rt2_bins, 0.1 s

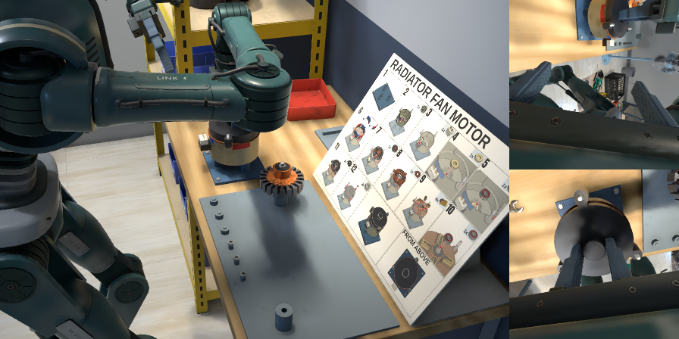R 395 31 122, 0 0 -100, -1 -100 0, 31. L 289 247 178, 19 -79 -59, -24 -62 75, 110. Base. Camera 139 -965 711, 24 78 -57, 96 -29 1

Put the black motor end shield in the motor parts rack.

0 128 128 129 128 128 128 229 128 128 128 128 128 128 0 128 128 128
